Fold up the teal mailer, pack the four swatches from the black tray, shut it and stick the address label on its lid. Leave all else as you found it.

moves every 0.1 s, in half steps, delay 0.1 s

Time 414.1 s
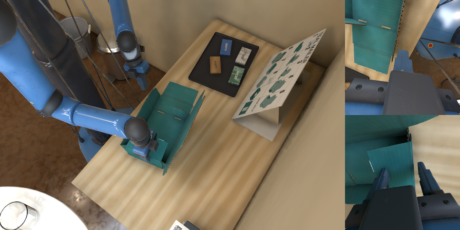C561 R471753351507600506463508407061e392696374 L462753425518595474410527535000e433682517

L509524526502500500500
R499508496 L510538522502500500500
L509548516
L509548504
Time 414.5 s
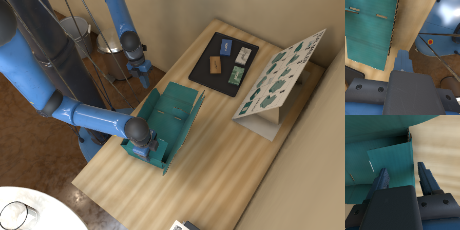C561 R471753351507600506463508407061e392696374 L464761430517595474410526535000e426681516

L509544494
L511546484
L515544478
L513524484
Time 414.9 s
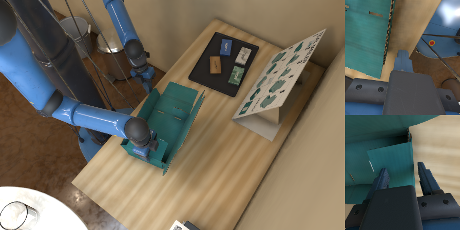C561 R471753351507600506463508407061e392696374 L466771427518595474410526535000e426684510

L512504492
L513496495
L515494495
L519494496
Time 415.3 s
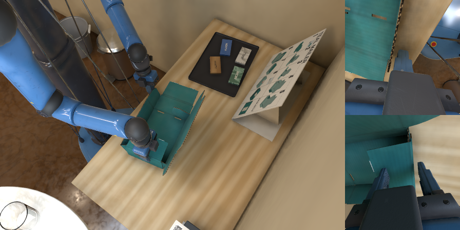C561 R471753351507600506463508407061e392696374 L469771426517595474410526535000e424685507

L521494496500500498500
L521494496
L524492493498500498500
L525492489
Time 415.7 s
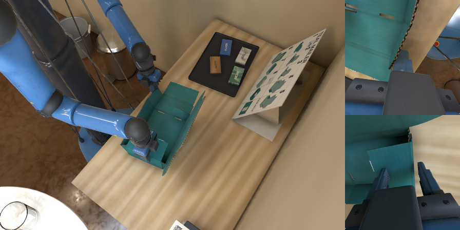C561 R471753351507600506463508408061e392696374 L475770425519595474410527535000e422686503

L524492484
L522494482
L520492480500498498500
R498504500 L517492475498498498500
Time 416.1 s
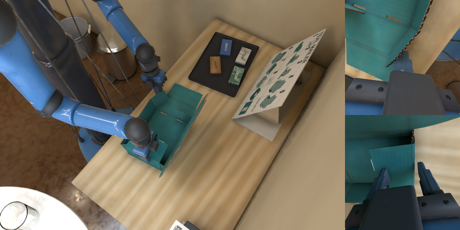C561 R471754350507600506463508407060e392696374 L479768422520595474410528534000e423688499

L516492473
L514494472
L510494471502500500500
L506494471
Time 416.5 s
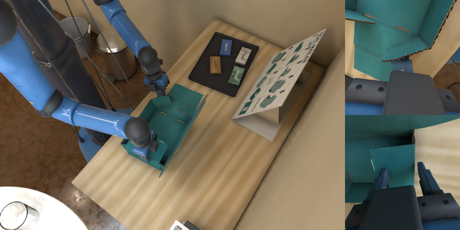C561 R471754350507600505463508407060e392696374 L482767416520594474410528534000e427691495

L502496470504502503500
L499496467504502503500
L497496467504500503500
L492496470504500503500
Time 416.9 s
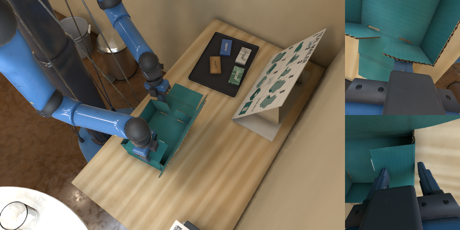C561 R471754350507600505463507407060e392696374 L482766409518595476410526535000e432693490

L489498471504500503500
L487500473504500503500
L485502474504500501500
L482504478
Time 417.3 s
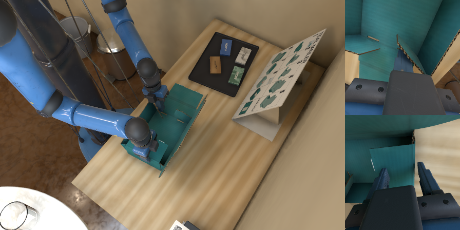C561 R471754350507600505463507407060e392696374 L479766403517596479410524536000e436694487

L482504480502502500500
L481506484504502501500
L480504488504500501500
L480504490
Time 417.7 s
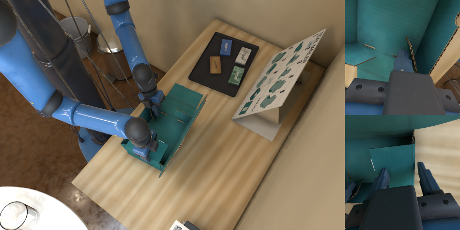C561 R471754350507600505463507407060e392696374 L475767399517597481410523537000e439695484

L482506490502500500500
L483506492504500501500
L483504494
L482504498502500502500
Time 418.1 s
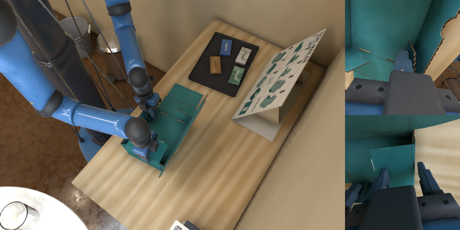C561 R471754350507600505463507407060e392696374 L471768397517597483410522537000e441695483

L485502501
L492502500
hold
hold
